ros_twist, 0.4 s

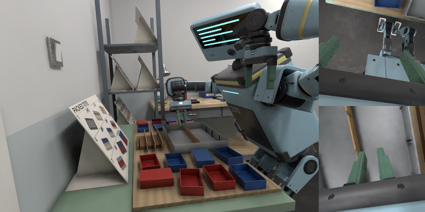R 419 -1 92, -2 45 -89, 100 3 0, 20. L 212 297 295, 0 0 -100, 0 -100 0, 110. Base. Camera 610 909 344, -8 -98 -16, -99 9 -5

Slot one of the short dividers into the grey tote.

right_twist: {linear: {x: 0.209, y: -0.003, z: 0.008}, angular: {x: -0.05, y: 0.01, z: 0.02}}
right_gripper: {position: 0.020}
left_twist: {linear: {x: 0.000, y: 0.000, z: 0.000}, angular: {x: 0.00, y: 0.00, z: 0.00}}
left_gripper: {position: 0.110}
cmd_vel: {linear: {x: 0.000, y: 0.000}, angular: {z: 0.000}}
